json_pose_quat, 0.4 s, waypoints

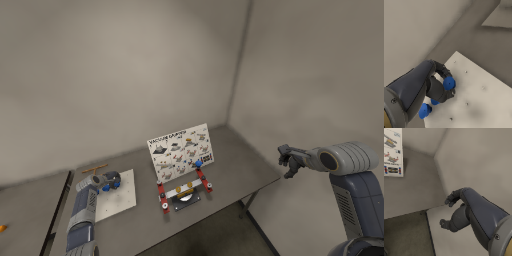R 393 -390 366, 0 0 -100, 92 -39 0, 44, tips 15 18 124, 24 76 125, 6 76 125, -10 40 66, -22 39 59. L 565 435 38, 0 0 -100, -100 -9 0, 29, tips 15 -24 124, 24 -68 125, 6 -69 125, -10 -40 63, -21 -39 58. Base. Camera 120 -6 802, 79 -5 -61, -7 -100 0
{"right": {"position": [0.393, -0.390, 0.366], "rotation": [0.000, 0.834, 0.552, 0.000], "gripper": 0.044, "thumb": [0.015, 0.018, 0.124], "index": [0.024, 0.076, 0.125], "middle": [0.006, 0.076, 0.125], "ring": [-0.010, 0.040, 0.066], "little": [-0.022, 0.039, 0.059]}, "left": {"position": [0.565, 0.435, 0.038], "rotation": [0.001, -0.737, 0.676, 0.000], "gripper": 0.029, "thumb": [0.015, -0.024, 0.124], "index": [0.024, -0.068, 0.125], "middle": [0.006, -0.069, 0.125], "ring": [-0.010, -0.040, 0.063], "little": [-0.021, -0.039, 0.058]}, "base": [0.000, 0.000, 0.000]}

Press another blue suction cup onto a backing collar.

{"right": {"middle": [0.006, 0.077, 0.125], "little": [-0.021, 0.039, 0.059]}, "left": {"gripper": 0.014, "thumb": [0.017, -0.043, 0.119], "index": [0.023, -0.057, 0.122], "middle": [0.006, -0.059, 0.122], "ring": [-0.010, -0.040, 0.059], "little": [-0.020, -0.039, 0.055]}}
